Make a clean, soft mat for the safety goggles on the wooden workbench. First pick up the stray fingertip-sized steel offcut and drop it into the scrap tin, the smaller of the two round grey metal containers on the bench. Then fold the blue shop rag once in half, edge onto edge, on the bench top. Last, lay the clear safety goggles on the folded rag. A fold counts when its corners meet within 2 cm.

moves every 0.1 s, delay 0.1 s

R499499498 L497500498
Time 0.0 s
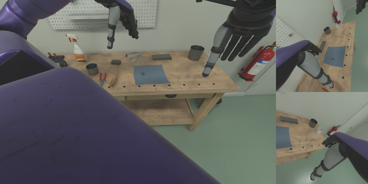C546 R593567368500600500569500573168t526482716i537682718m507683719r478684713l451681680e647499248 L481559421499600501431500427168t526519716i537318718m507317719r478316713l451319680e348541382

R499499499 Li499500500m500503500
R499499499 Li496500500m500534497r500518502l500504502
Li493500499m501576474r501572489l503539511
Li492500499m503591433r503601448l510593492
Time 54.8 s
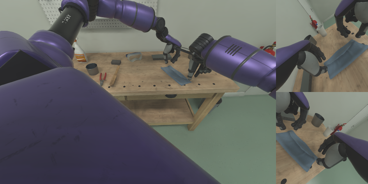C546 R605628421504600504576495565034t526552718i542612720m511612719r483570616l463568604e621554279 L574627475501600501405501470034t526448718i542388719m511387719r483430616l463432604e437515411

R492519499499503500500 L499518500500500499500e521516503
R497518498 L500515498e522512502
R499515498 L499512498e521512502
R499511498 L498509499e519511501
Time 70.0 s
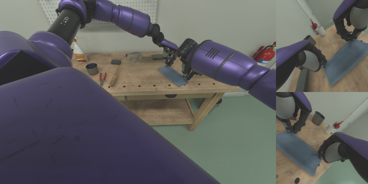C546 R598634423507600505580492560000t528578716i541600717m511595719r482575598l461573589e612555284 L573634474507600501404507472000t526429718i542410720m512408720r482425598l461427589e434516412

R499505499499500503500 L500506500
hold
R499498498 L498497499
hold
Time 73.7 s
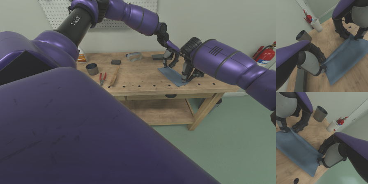C546 R599638423499600499580501560028t526555718i542609719m511609720r483570616l463568604e610556285 L573638474492600497404491472029t526445717i542391719m511390719r483429616l463431604e448515410

R499498498
R499498498
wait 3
Rt500505500i500496500m500494499 Lt500496500i500506499m500505500
hold
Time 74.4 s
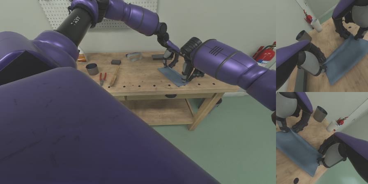C546 R599637423500600499580501560028t526555718i542609719m511609720r483570616l463568604e610556284 L573638474492600497404491472029t526445717i542391720m511390719r483429616l463431604e448515410

Rt500505500i500495500m500495500 Lt500496500i500506500m500505500
Rt500504500i500496500m500496500 Lt500497500i500504500m500505500
Rt500504500i500495500m500496500 Lt500497500i500504500m500505500
Rt500504500i500495500m500495500 Lt500497500i500505500m500505500
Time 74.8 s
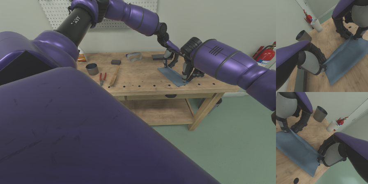C546 R599637423500600499580501560016t527561718i542603719m511602719r483570616l463568604e610556284 L573638474492600497404491472017t527441717i542398719m511397719r483429616l463431604e448515410

Rt500504500i500495500m500496500 Lt500496500i500504500m500505500
Rt500504500i500495500m500495500 Lt499496500i500505500m500505500
Rt499504500i500495500m500495500 Lt499496500i500505500m500505500
Rt499504500i500495500m500495500 Lt500496500i500505500m500505500
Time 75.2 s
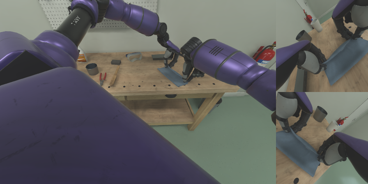C546 R599637423500600499580501560004t527566718i542597719m511597719r483570616l463568604e610556284 L573638474492600497404491472006t527436717i542404719m511404719r483429616l463431604e448515410

Rt500505500i500495500m500495500 Lt500496500i500505500m500505500
Rt500505500i500494500m500495500 Lt500496500i500505500m500505500
Rt500505500i499495500m500495500 Lt500495500i499505500m500505500
Rt500502499i499497499m500498499 Lt500494500
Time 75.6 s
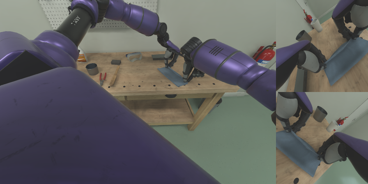C546 R599637423500600499580501560000t526569718i542591720m511591720r483570616l463568604e610556284 L573638474492600497404491472000t526433718i542409720m511409720r483429616l463431604e448515410

Rt501513496i498493498m500493497r500500498l500500498 Lt500494498i499505498m500504498r500500499
Rt502523492i497489496m499489494r500500495l501500495 Lt501484494i498509496m499509495r500500496l500500497
Rt503530490i496486495m498486493r500500495l501501495 Lt502474491i497512495m499513493r500500495l501499496
Rr500500495l501501496 Lt503469489i496511495m499513493r500500495l501499496
